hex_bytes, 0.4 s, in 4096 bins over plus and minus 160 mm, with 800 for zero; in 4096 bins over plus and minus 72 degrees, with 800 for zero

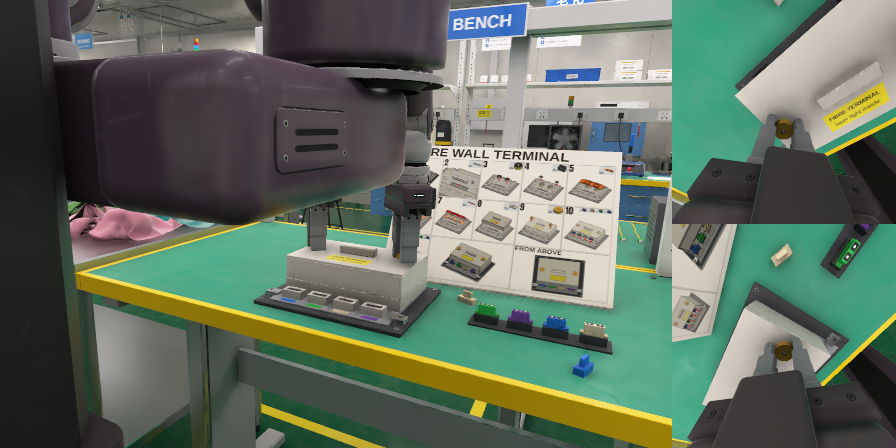R 122 215 781, 0 100 0, 23 0 -97, 25. L -33 219 864, 1 100 -1, 23 -1 -97, 25. Base. Camera 308, 0 21 98, 100 -2 0

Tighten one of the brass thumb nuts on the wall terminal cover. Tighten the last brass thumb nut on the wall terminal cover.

8097FB8088087FED40C3A7FE8068007F77F5D3FC1A800800800
